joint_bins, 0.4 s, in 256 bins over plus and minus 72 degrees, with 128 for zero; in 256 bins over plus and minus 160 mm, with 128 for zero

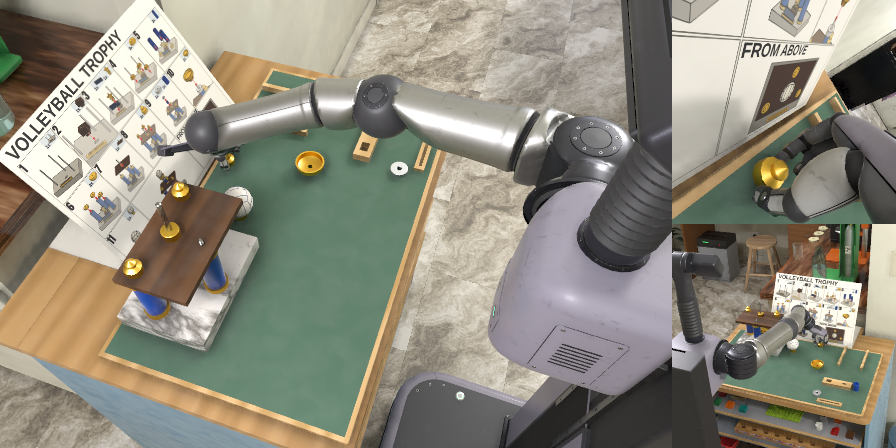R joints 86 16 62 36 -106 -75 104, 656 -246 23, 0 0 -100, 27 -96 0, 14, tips 12 21 104, 13 58 105, 5 36 62, -8 34 56. Torso joints 752. Base. Camera 207 372 866, 19 -53 -83, -94 -33 -1

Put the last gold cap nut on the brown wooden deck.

128 128 128 128 128 128 128 0 129 137 125 130 119 125 128 128 125 128 128 126 128 128 128 128
